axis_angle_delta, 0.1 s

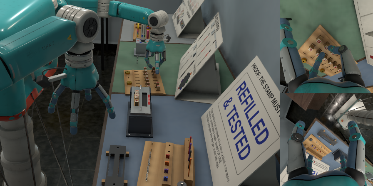R 340 -319 251, 0 0 -100, 0 100 0, 126, tips 0 -73 123, 72 0 123, 0 72 123, -72 0 123. L 491 402 57, -1 0 -100, 99 17 -1, 15, tips 0 14 123, 96 0 109, 0 -15 124, -96 0 109. Base. Camera 516 -965 678, -5 87 -49, 100 9 5

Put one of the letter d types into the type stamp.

right position: 0.0 0.0 0.0
left position: -0.1 0.0 -0.4; rotation: 0.49 -0.87 -0.04 0.2; gripper: 1.5; thumb: 0.0 0.0 0.0; index: 0.0 0.0 0.0; middle: 0.0 0.0 0.0; ring: 0.0 0.0 0.0
base: 0.0 0.0 0.0
